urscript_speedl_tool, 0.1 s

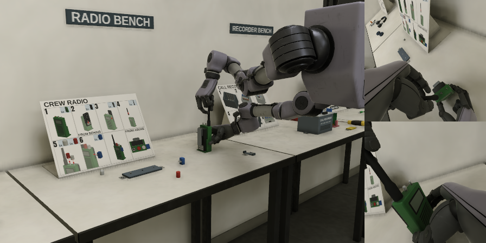R 106 385 1522, -70 50 -51, -59 -1 81, 54, tips 15 13 124, 24 82 125, 5 82 125, -12 43 55, -28 40 51. L 114 236 1505, 29 94 18, 79 -34 51, 14, tips 15 -32 124, 22 -62 125, 5 -61 125, -11 -40 65, -27 -37 59. Base. Camera 1229, 0 19 98, 100 1 0

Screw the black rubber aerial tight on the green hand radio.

speedl(in_tool([0.000, 0.000, 0.000, 0.00, 0.00, 0.00]), a=5) # right
rq_move(152) # right
set_thumb([0.000, 0.000, 0.000]) # right
set_index([0.000, 0.000, 0.000]) # right
set_middle([0.000, 0.000, 0.000]) # right
set_ring([0.000, 0.000, 0.000]) # right
set_little([0.000, 0.000, 0.000]) # right
speedl(in_tool([0.000, 0.000, 0.000, 0.00, 0.00, 0.00]), a=5) # left
rq_move(228) # left
set_thumb([0.000, -0.024, 0.000]) # left
set_index([-0.001, 0.030, 0.000]) # left
set_middle([0.000, 0.025, 0.000]) # left
set_ring([0.000, 0.000, 0.000]) # left
set_little([0.000, 0.000, 0.000]) # left
set_base([0.000, 0.000, 0.00])
